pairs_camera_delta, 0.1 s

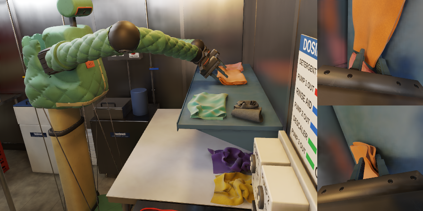R 346 -144 1384, 78 62 12, -61 70 36, 30. L 392 -225 1590, 75 66 3, -60 66 45, 30. Base. Camera 1646, -8 -94 -34

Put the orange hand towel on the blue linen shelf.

R: position x=-2 y=-1 z=+0 rotation rx=+0.0 ry=+0.0 rz=+0.0 | L: position x=-2 y=-1 z=+0 rotation rx=-0.3 ry=+0.0 rz=+0.1 | base forward=+0 left=+0 turn_left=+0.0
